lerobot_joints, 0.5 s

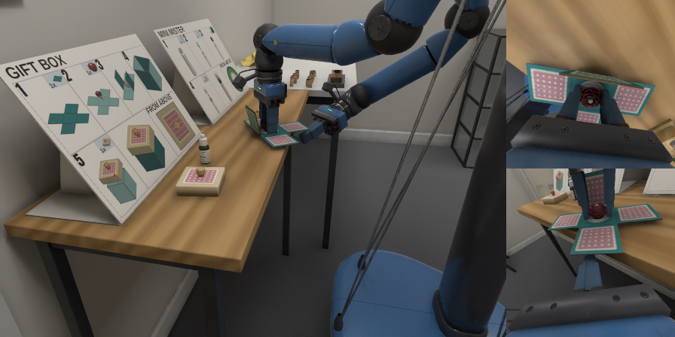R joints 9 -21 75 91 -49 61, 364 -91 -24, 65 66 -38, 71 -70 0, 0. L joints -34 17 72 0 -88 -111, 458 -39 23, 0 0 -100, 57 -82 0, 37. Torso joints 765. Base. Camera 276 847 354, 22 -86 -45, -97 -24 -2
{"right_j1.pos": 9.3, "right_j2.pos": -20.9, "right_j3.pos": 74.8, "right_j4.pos": 90.9, "right_j5.pos": -49.0, "right_j6.pos": 60.8, "right_grip.pos": 0, "left_j1.pos": -34.1, "left_j2.pos": 16.6, "left_j3.pos": 71.8, "left_j4.pos": -0.3, "left_j5.pos": -88.3, "left_j6.pos": -111.1, "left_grip.pos": 39, "t1.pos": 765.1, "forward.pos": 0.0, "left.pos": 0.0, "turn_left.pos": 0.0}

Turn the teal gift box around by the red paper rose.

{"right_j1.pos": 9.3, "right_j2.pos": -20.9, "right_j3.pos": 74.8, "right_j4.pos": 90.9, "right_j5.pos": -49.1, "right_j6.pos": 60.8, "right_grip.pos": 0, "left_j1.pos": -33.3, "left_j2.pos": 16.3, "left_j3.pos": 71.7, "left_j4.pos": 0.5, "left_j5.pos": -88.1, "left_j6.pos": -116.5, "left_grip.pos": 33, "t1.pos": 765.1, "forward.pos": 0.1, "left.pos": 0.0, "turn_left.pos": 0.0}
